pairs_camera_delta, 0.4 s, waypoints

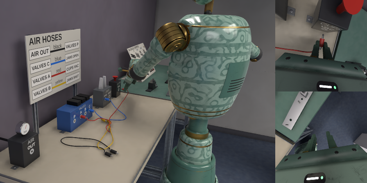R 433 -101 1843, -13 78 62, 86 -22 46, 34. L -81 -17 1759, -34 72 60, 33 -50 80, 13. Base. Camera 625, 6 -94 -32

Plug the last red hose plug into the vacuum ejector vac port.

R: position x=-1 y=+0 z=+0 rotation rx=+0.3 ry=-0.1 rz=+0.4 | L: position x=-12 y=+6 z=+11 rotation rx=-0.1 ry=-0.2 rz=+0.1 grip=-13 | base forward=+0 left=+0 turn_left=+0.0
